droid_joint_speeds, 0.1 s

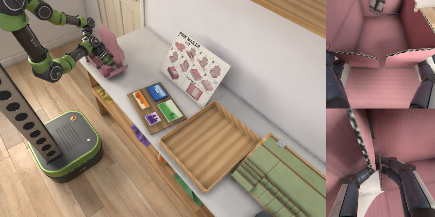R joints -27 -1 84 -43 -82 -47, 507 -104 34, 45 9 -89, -2 100 9, 0, tips 0 -10 144, 12 5 146, -12 4 146. L joints 7 24 34 36 -107 -39, 483 90 24, 7 -84 -54, -99 2 -15, 126, tips 0 85 138, 12 -88 137, -12 -78 143. Torso joints 731. Base. Camera 9 -1154 1089, 40 45 -80, 77 -63 4

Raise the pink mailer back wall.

[0.00, 0.00, 0.00, 0.00, 0.00, 0.00, 1.00, 0.000, 0.000, 0.000, 0.000, 0.000, 0.000, 0.000, 0.000, 0.000, 0.00, 0.00, 0.00, 0.00, 0.00, 0.00, 0.00, 0.000, 0.000, 0.000, 0.000, 0.000, 0.000, 0.000, 0.010, 0.004, 0.000, 0.000, 0.000, 0.00]
